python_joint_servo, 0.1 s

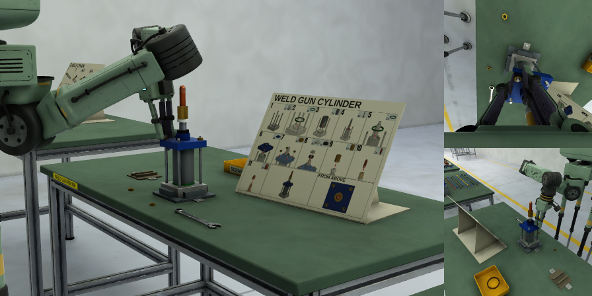R joints 45 114 -75 117 -69 96 -30, 626 109 171, 11 -10 -99, 96 26 8, 16. Torso joints 570. Base. Camera -193 -1353 408, 56 81 -17, 82 -57 0
arm.servo_j([0.787, 1.997, -1.302, 2.035, -1.205, 1.673, -0.526])
arm.gripper.move(0.016)
torso.move(0.570)
base.move(0.000, 0.000, 0.000)

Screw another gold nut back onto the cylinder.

arm.servo_j([0.787, 1.996, -1.304, 2.039, -1.208, 1.671, -0.527])
arm.gripper.move(0.028)
